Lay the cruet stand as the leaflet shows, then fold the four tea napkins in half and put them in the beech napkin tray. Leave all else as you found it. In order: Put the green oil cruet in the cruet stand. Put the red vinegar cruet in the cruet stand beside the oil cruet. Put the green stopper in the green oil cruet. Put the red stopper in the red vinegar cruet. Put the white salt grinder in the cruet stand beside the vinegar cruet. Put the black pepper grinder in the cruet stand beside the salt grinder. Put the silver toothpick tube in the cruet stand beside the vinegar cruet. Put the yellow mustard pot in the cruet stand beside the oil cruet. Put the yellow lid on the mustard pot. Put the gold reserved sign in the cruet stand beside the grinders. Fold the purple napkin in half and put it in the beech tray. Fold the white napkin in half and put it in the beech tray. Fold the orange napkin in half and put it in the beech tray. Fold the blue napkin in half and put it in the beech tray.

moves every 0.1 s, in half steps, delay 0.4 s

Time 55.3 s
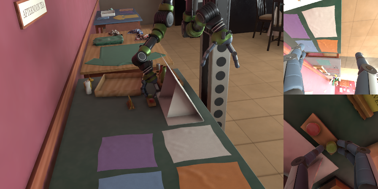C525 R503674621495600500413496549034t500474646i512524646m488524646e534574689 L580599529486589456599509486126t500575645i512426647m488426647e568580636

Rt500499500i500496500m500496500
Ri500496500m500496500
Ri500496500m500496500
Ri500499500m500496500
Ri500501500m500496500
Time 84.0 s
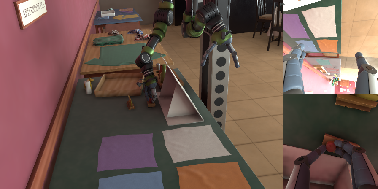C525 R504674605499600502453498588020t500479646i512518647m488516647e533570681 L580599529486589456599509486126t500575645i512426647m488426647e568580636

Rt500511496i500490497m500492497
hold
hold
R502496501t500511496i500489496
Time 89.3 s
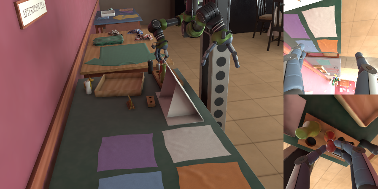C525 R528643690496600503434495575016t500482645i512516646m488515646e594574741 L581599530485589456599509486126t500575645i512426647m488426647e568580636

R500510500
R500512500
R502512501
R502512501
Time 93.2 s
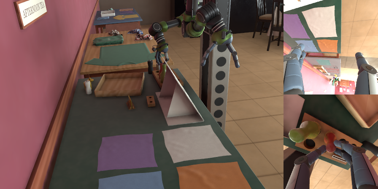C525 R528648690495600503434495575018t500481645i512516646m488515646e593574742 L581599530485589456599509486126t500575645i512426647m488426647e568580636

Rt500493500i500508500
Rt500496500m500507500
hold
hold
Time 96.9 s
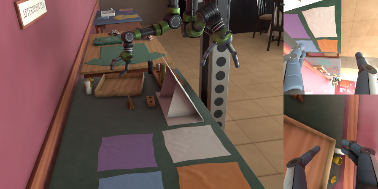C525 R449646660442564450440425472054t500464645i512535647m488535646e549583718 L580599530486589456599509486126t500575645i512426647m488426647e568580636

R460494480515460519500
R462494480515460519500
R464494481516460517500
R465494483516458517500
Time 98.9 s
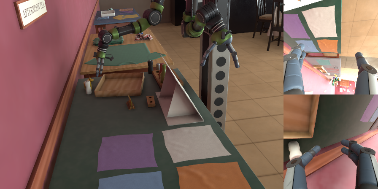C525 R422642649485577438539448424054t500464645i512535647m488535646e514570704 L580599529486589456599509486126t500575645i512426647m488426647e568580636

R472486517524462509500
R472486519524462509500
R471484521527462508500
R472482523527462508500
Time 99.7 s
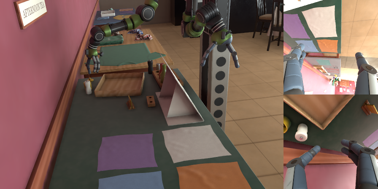C525 R412639654499591458574472438054t500464645i512535647m488535646e503562699 L580599529486589456599509486126t500575645i512426647m488426647e568580636

R469474528529464507500
R469472528529464507500
R468470530529462507500
R468468530527464506500
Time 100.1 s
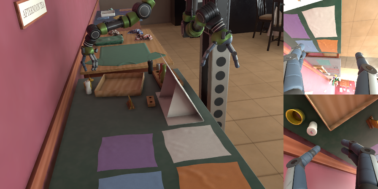C525 R408636658503596473586483452054t500464645i512535647m488535646e498557697 L580599529486589456599509486126t500575645i512426647m488426647e568580636

R471470527526470505500
R477476522520476504500
R487484515514484502500
hold
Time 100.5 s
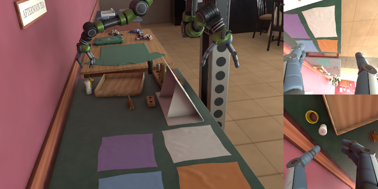C525 R403633662504599488594492467054t500464645i512535647m488535646e495554696 L580599529486589456599509486126t500575645i512426647m488426647e568580636

R501496504
R501498502500500500500
hold
hold
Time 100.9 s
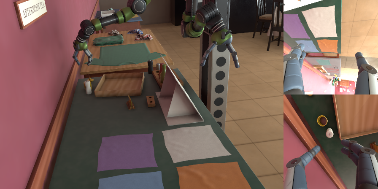C525 R399629666503600499598497479054t500464645i512535647m488535646e492550695 L580599529486589456599509486126t500575645i512426647m488426647e568580636

hold
R504500501 L502502501
R504510501e498510499 L504512501e502512501
R504526501e498526499 L504526501e502528501
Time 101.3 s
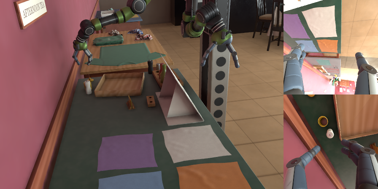C525 R399629666503600499598497479054t500464645i512535647m488535646e491550695 L580599529486589456599509486126t500575645i512426647m488426647e568580636

R504544501e496540499 L503544503e502544501
R501558502e494546498 L501558502e503552505
R501564502e492546498 L501566502e503554505
R501562502e492548498 L502564501e503556505
R501558502e496550499 L502560501e501556502
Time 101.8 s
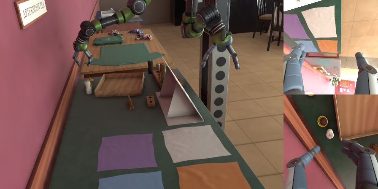C525 R399633666503600499598497479054t500464645i512535647m488535646e491553695 L581602529485589456599509486126t500575645i512426647m488426647e567583636

R504554501e498554499 L502556501e502556501
R504552501e498554499 L503554503e502556501
R504552501e498554499 L503552503e502556501
R501554502e496552499 L501554502e502556501
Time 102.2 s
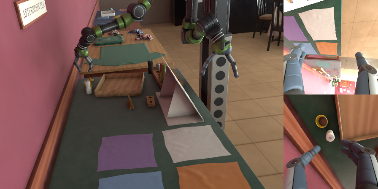C525 R399642666503600499598497479054t500464645i512535647m488535646e491559694 L580611529486589456599509486126t500575645i512426647m488426647e567590637

R501554502e496552499 L502554501e502558499
R501554502e498554499 L502556501e502558499
R504554501e498556499 L502554501e502558499
R504548501e502558501 L502548501e503558497
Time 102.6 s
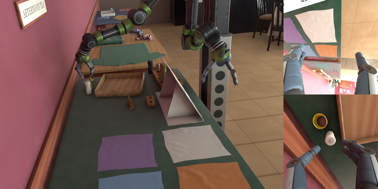C525 R399652666503600499598497479054t500464645i512535647m488535646e491570694 L581621530486589456599509486126t500575645i512426647m488426647e567601637

R504536501e504554501 L502536501e502552494
Re502536501
hold
hold
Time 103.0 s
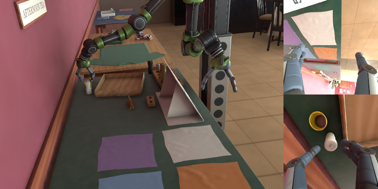C525 R399660666503600499598497479054t500464645i512535647m488535646e491577694 L580629529486589456599509486126t500575645i512426647m488426647e567608637

hold
Rt500505500i500495500m500495500
hold
Rt500505500i500495500
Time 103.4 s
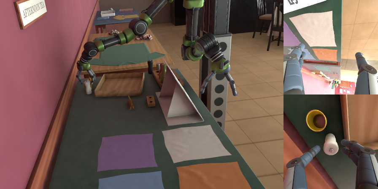C525 R399663666503600499598497479054t500464645i512535647m488535646e491584695 L580633529486589456599509486126t500575645i512426647m488426647e568614636

Rt500505500i500495500m500495500
Rt500505500i500495500m500495500
Rt500505500i500495500
Rt500505500i500495500m500496500
Rt500504500i500495500m500496500
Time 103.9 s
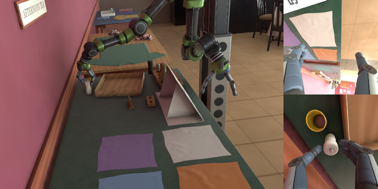C525 R399663666503600499598497479043t500469645i512529647m488530646e491584695 L580633529486589456599509486126t500575645i512426647m488426647e568614636

Rt500505500i500495500m500496500
Rt500499500i500498500m500496500
Rt500499500i500500499m500496500
Rt500504499i500497499m500499500
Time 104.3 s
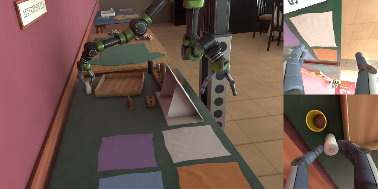C525 R399663666503600499598497479032t500475645i512524647m488524646e491584695 L580633529486589456599509486126t500575645i512426647m488426647e568614636

Rt500512497i500493498m500496499
Rt500517495i500489497m500492497
Rt500512496i500490497m500493497
Ri500489497m500491497
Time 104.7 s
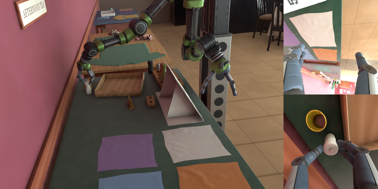C525 R399663666503600499598497479031t500474646i512523646m488522647e491584695 L580633529486589456599509486126t500575645i512426647m488426647e568614636

hold
Ri500488497
Rt500511497
Rt500512496
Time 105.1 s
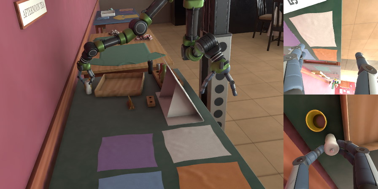C525 R399663666503600499598497479027t500478645i512522646m488522646e491584695 L580633529486589456599509486126t500575645i512426647m488426647e568614636

hold
Rt500513496m500490498
Ri500488496m500490497
R503496503i500487496
hold
R503496503t500514495m500490497
hold
Ri500486496m500489497
Rt500515495
hold
R501494502 L503496503
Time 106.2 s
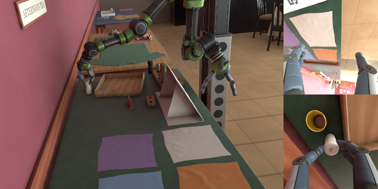C525 R399663666503600499598497479027t500478645i512522646m488522646e492584695 L580633529486589456599509486126t500575645i512426647m488426647e568614636

R501482502e498484499 L503486503e501486502
R501468502e498466499 L503470503e501470502
R502450501e498452499 L501452502e502454501
R504436501e500448500 L502436501e503448497
R504432501e502446501 L502434501e504446495
R504434501e500444500 L502436501e503444497
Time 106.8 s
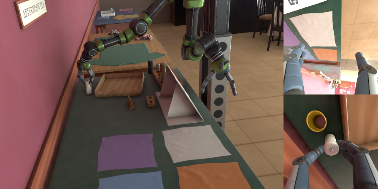C525 R399661666503600499598497479027t500478645i512522646m488522646e492583695 L580631529486589456599509486126t500575645i512426647m488426647e567613636

R503436503e498442499 L502438501e502444499
R501438502e498440499 L501440502e502442501
R501440502e498440499 L501442502e502442501
R503444503e496440499 L503444503e501444502
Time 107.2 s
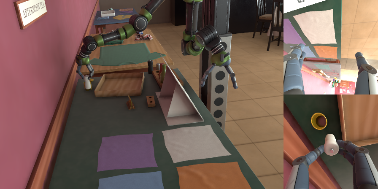C525 R399653666503600499598497479027t500478645i512522646m488522646e492577695 L580622529486589456599509486126t500575645i512426647m488426647e568607636

R504442501e498440499 L504444501e502444501
R504442501e496440499 L504444501e502442501
R502440501e496438499 L502442501e502442501
R501442502e496438499 L501444502e501442502
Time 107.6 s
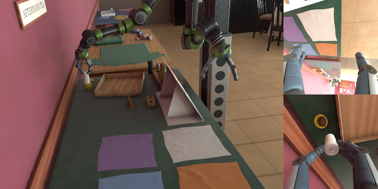C525 R399642666503600499598497479027t500478645i512522646m488522646e492566695 L580612529486589456599509486126t500575645i512426647m488426647e568595635

R501450502e494436498 L501450502e503442505
R503464503e492444498 L503464503e502450507
hold
hold
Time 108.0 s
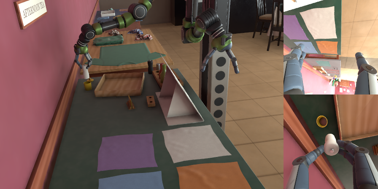C525 R399634666503600499598497479027t500478645i512522646m488522646e492559695 L580604529486589456599509486126t500575645i512426647m488426647e568588635

R502494501
hold
hold
L502498501
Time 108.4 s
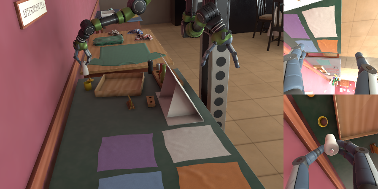C525 R399629666503600499598497479027t500478645i512522646m488522646e492550695 L581599530486589456599509486126t500575645i512426647m488426647e567580636

R503496503
R517498507
R531502513
R557506525
R578508533499498502500
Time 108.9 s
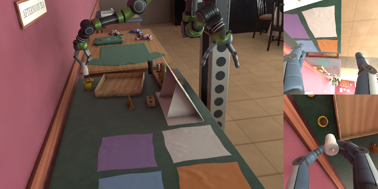C525 R399629666503600499598497479027t500478645i512522646m488522646e492550695 L580599529486589456599509486126t500575645i512426647m488426647e567580636

R594508540
R602508543
R603510545502498501500
R604510543
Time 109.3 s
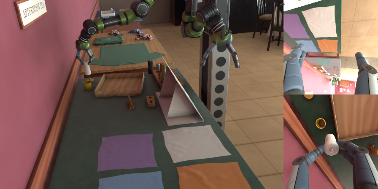C525 R404630668503600499598497479027t500478645i512522646m488522646e496556697 L580599529486589456599509486126t500575645i512426647m488426647e568580636

R604512543500498500500
R602512543500498500500
R602512543
R602510543500498500500t500514495i500485495m500488496
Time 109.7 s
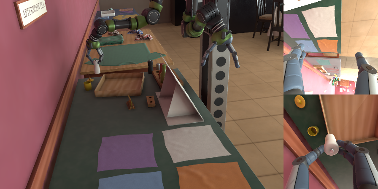C525 R419631674502600499598498480027t500478645i512522646m488522646e513570704 L581599529486589456599509486126t500575645i512426647m488426647e568580636

R604510543500498500500
R604510543
R604512543502498501500
R602512543
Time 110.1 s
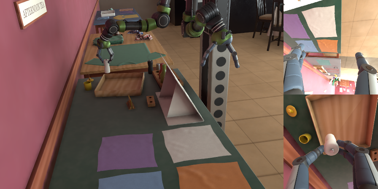C525 R437634682501600500598499481027t500478645i512522646m488521646e534579712 L580599529486589456599509486126t500575645i512426647m488426647e568580636

R602512543502498501500
R602512543500498500500
R603512541499496502500
R603512539
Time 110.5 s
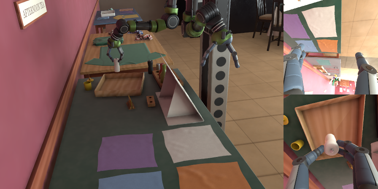C525 R452635688501600500598499482027t500478645i512522646m488521646e546582718 L581599529486589456599509486126t500575645i512426647m488426647e568580636

R604512537500494500500
R605510533500492500500
R606512529500490500500
R607512527500490500500
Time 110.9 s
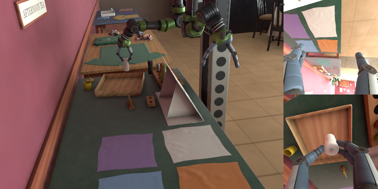C525 R470638695500600500599500484027t500478645i512522646m488521646e567582726 L580599529486589456599509486126t500575645i512426647m488426647e568580636

R607512525500488500500
R608512523500488500500
R608512522500486500500
R608512522501486498500
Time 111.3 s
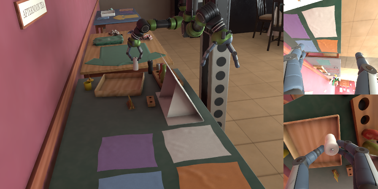C525 R484639700500600500599500488027t500478645i512522646m488521646e579580732 L581599530486589456599509486126t500575645i512426647m488426647e568580636

R608512522501486498500
R606514521501488498500
R597526516499488498500
R586542513500488494500
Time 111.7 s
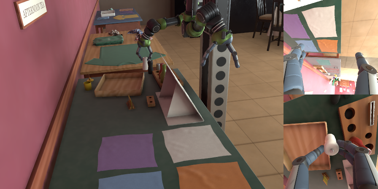C525 R501641703499600500600501494027t500478645i512522646m488521646e593574741 L581599530485589456599509486126t500575645i512426647m488426647e568580636

R564552509500488492500
R545552503501492490500
R523538499500494492500
R511522499
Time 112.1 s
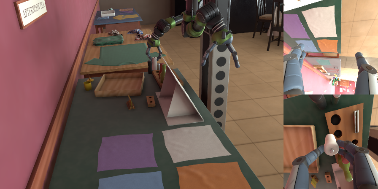C525 R518644706500600500600500502027t500478645i512522646m488521646e602566753 L581599530485589456599509486126t500575645i512426647m488426647e568580636

hold
hold
hold
hold
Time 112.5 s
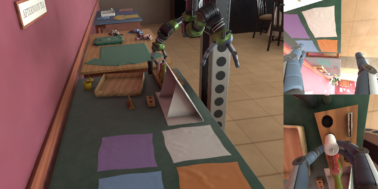C525 R525652707505600501600495506027t500478645i512522646m488521646e602564759 L581599530485589456599509486126t500575645i512426647m488426647e568580636

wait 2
R499500498
hold
R499502498
hold
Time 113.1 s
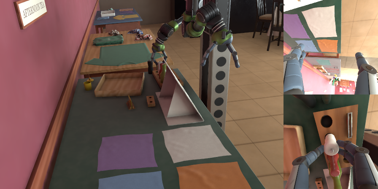C525 R525653707506600501600494507027t500478645i512522646m488521646e602564758 L581599530485589456599509486126t500575645i512426647m488426647e568580636

hold
hold
R500502500
R498504499
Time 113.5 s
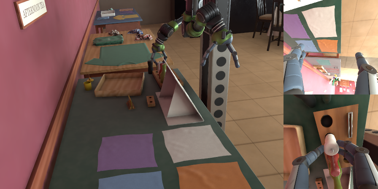C525 R525653707506600501600494507027t500478645i512522646m488521646e601564758 L581599530485589456599509486126t500575645i512426647m488426647e568580636

R498506499502500501500
R499506498
hold
hold
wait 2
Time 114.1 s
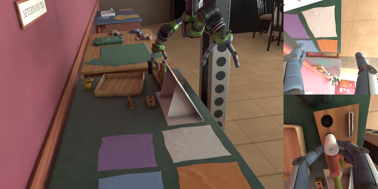C525 R525654707505600501600494507027t500478645i512522646m488521646e601565758 L581599530485589456599509486126t500575645i512426647m488426647e568580636

R501500502
R501504502
R501506502t500513496
R500506500
R500506500
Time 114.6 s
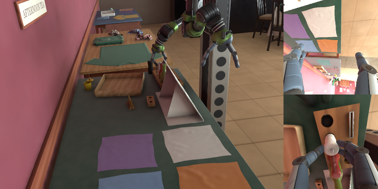C525 R525654706505600502600495507027t500478645i512522646m488521646e600565758 L581599530485589456599509486126t500575645i512426647m488426647e568580636

R500508500
R500510500
R500510500
R500512500
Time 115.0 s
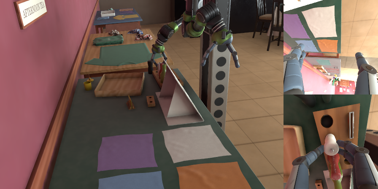C525 R525655707505600502600495507027t500478645i512522646m488521646e600565758 L581599530485589456599509486126t500575645i512426647m488426647e568580636

R500514500
R500514500
R500514500
R500514500
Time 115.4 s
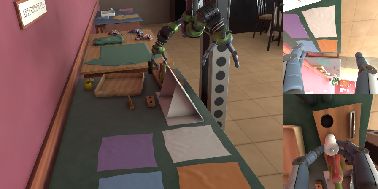C525 R525656707505600502600495507027t500477645i512522646m488521646e600565758 L581599530485589456599509486126t500575645i512426647m488426647e568580636

R500512500
R500508500
hold
R500502500
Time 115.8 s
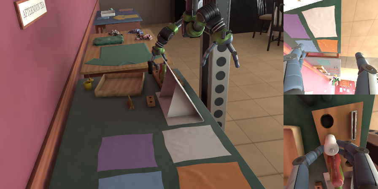C525 R525659707505600502600495507027t500477645i512522646m488521646e599566757 L581599530485589456599509486126t500575645i512426647m488426647e568580636

hold
hold
Rt500507498i500492498m500494498
Rt500499500i500500501m500500501
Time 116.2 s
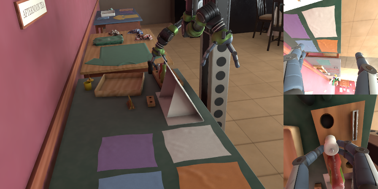C525 R525661707505600502600495507027t500477645i512522646m488521646e599566757 L581599530485589456599509486126t500575645i512426647m488426647e568580636

Rt500499500i500502500m500502500
Rt500498500i500503500m500503500
Rt500497500i500504500m500504500
Rt500492500i500508500m500508500
Rt500492500i500508500m500508500
hold
Rt500497500
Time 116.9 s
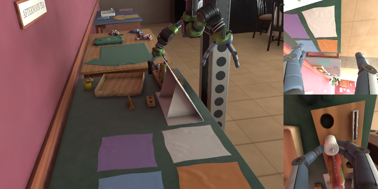C525 R525661707505600502600495507032t500475645i512525647m488524646e599566757 L581599530485589456599509486126t500575645i512426647m488426647e568580636

Rm500502500
hold
hold
R500482500t500496500i500503500m500503500
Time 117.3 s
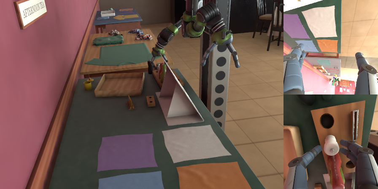C525 R525661707505600502600495507047t500467645i512532647m488531647e599566757 L581599530485589456599509486126t500575645i512426647m488426647e568580636

R498462501m500503500
R494442507499506502500t500497500
R488434511499512502500
R482446518499524502500
R477466522501534502500
R474484526501542502500
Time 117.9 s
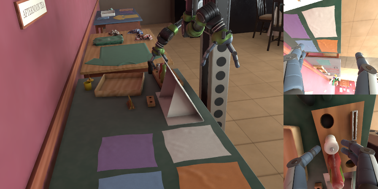C525 R524659707505600502600495507054t500464645i512535647m488534646e600566757 L581599530485589456599509486126t500575645i512426647m488426647e568580636

R471492527501546502500
R471494527501546502500
R473496528501546502500
R473496528501546504500
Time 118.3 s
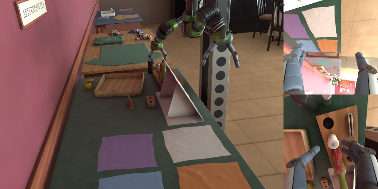C525 R522649710504600501600496494055t500463645i512536647m488535646e604565754 L581599530485589456599509486126t500575645i512426647m488426647e568580636

R473496529501548504500
R473496529501548504500
R473496529501548502500
R473498528501546502500
